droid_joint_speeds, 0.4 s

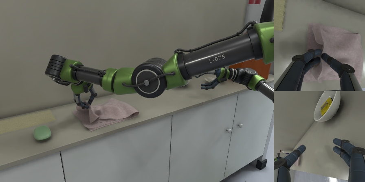R joints 8 3 106 92 -61 77, 638 -111 86, 74 52 -42, 0 -63 -77, 70, tips 0 -44 145, 12 43 147, -12 43 147. L joints 37 59 37 54 -107 62, 712 526 73, 34 -16 -93, 4 -98 19, 0, tips 0 13 145, 12 -2 147, -12 -2 146. Torso joints 530. Camera -109 766 436, 80 -49 -35, -53 -85 -1

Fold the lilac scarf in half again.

[0.00, 0.00, 0.00, 0.00, 0.00, 0.00, 0.45, 0.000, 0.000, 0.000, 0.000, 0.000, 0.000, 0.000, 0.000, 0.000, 0.03, 0.03, -0.20, -0.04, 0.12, -0.20, 1.00, 0.000, 0.001, 0.000, 0.000, 0.000, -0.001, 0.000, -0.001, -0.001, 0.000]
